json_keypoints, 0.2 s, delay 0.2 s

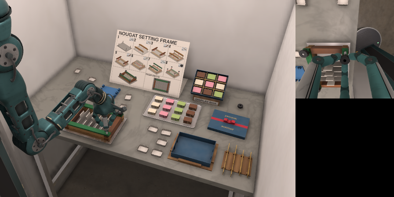R 324 228 101, -1 0 -100, -86 -52 0, 23, tips 0 -20 152, 18 10 152, -16 9 152. Base. Camera 381 -724 1012, 10 77 -63, 99 -14 0
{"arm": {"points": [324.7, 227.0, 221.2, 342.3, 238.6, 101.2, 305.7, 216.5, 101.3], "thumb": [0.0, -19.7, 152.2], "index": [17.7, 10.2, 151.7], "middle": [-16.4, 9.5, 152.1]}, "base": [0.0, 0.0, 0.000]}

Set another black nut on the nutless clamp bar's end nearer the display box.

{"arm": {"points": [323.2, 226.4, 214.7, 335.4, 234.6, 94.8, 311.2, 220.0, 94.7], "thumb": [0.0, -14.4, 150.0], "index": [10.4, 6.6, 148.7], "middle": [-9.1, 5.4, 148.8]}}
